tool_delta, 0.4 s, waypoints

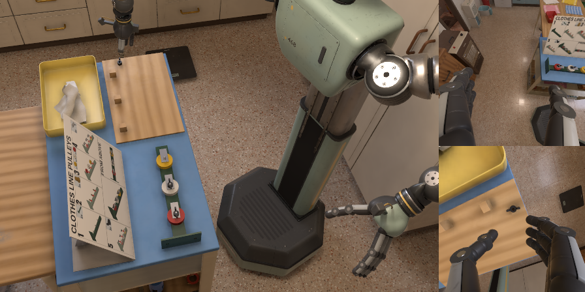R -293 1321 1344, -9 100 2, 8 -1 100, 49, tips 0 -34 145, 23 33 146, 0 32 147, -23 33 147. L 356 963 399, -68 68 -28, -32 8 94, 126, tips 0 76 145, 23 -74 147, 0 -74 147, -23 -74 147. Base. Camera 1431, 6 83 56, 100 -7 0

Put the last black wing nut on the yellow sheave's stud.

R502511538502491486501t500499500i500500500m500500500r500500500 L500500500500500500500 B500500500
